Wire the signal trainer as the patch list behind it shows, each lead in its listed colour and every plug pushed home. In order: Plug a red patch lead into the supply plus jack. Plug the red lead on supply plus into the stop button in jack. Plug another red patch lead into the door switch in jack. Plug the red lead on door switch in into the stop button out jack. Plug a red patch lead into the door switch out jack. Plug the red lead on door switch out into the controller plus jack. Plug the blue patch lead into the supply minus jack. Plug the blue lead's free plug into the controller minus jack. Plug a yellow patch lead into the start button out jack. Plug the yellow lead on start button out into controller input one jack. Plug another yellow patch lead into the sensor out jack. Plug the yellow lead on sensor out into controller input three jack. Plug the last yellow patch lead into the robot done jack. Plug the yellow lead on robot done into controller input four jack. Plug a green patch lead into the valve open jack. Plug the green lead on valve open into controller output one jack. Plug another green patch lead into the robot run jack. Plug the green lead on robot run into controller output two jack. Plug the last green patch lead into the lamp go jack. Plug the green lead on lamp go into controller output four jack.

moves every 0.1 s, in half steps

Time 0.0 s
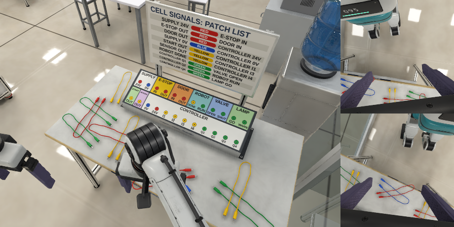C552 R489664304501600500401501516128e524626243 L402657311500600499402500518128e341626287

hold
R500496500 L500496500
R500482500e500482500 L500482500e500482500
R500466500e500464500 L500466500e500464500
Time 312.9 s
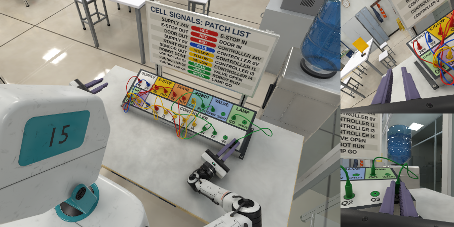C552 R582731386573482566568511428011e562692296 L419707457545532583571544445023e329665363

R505510502
R502500499
R502498499
hold
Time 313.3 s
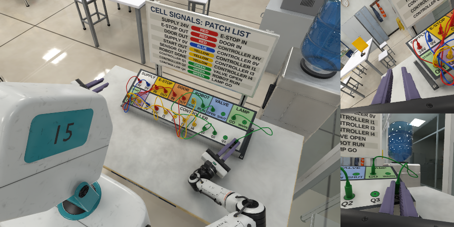C552 R582731386572487568569511428011e564690294 L419707458545533583571544445023e329666363

hold
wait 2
R501500497500502500515
R501500497500502500512
hold
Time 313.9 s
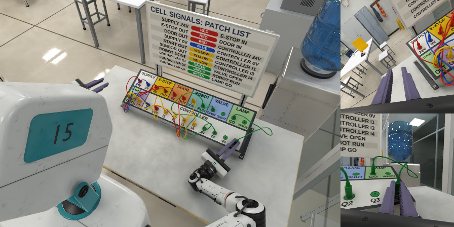C552 R582731386573487567569511428013e563690294 L419707458545533583571544445023e329665363

hold
R497500499 L499500498
R481500485 L490496489
R462502463 L479490475
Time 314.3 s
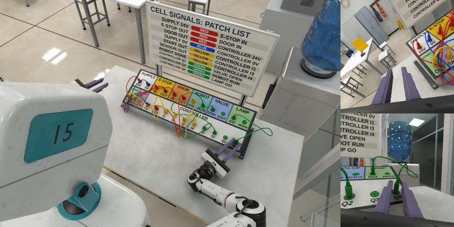C552 R580730385573487567568511428023e564690294 L418707457545533583571544445023e328665362

R446504449 L469484464
R442500442e503526470 L465484461
R457482432e513528440 L463486460
R482462422e524512421 L461486461
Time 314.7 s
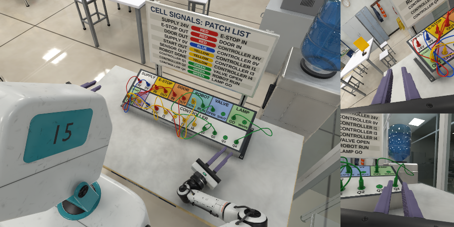C552 R569729372573488567568511428023e565695286 L411704449545533583571544445023e322665351

R505446420 L464486464
R519438421 L471488468e484506450
R525432425 L483494479
R525432429 L495498494
